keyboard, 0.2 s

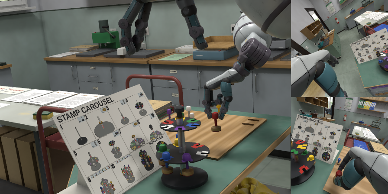R 208 437 1373, -19 94 -29, -83 1 56, 8, tips 21 37 153, 23 77 155, 9 54 82. L 32 101 817, 0 100 0, 93 -1 -37, 119, tips 21 14 152, 30 -130 154, 6 -130 154. Base. Camera 590, -2 25 97, 100 10 0

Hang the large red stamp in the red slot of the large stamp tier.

R> a4 f8 s35 e10 x8 middle 0 0 -2
